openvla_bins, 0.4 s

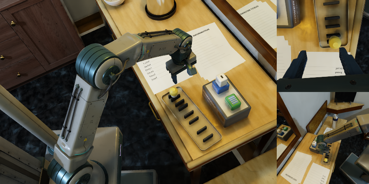R 180 -64 1145, 17 50 85, -86 50 -12, 60. Camera 1152, -17 -50 -85

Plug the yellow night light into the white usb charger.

107 147 162 127 126 126 139
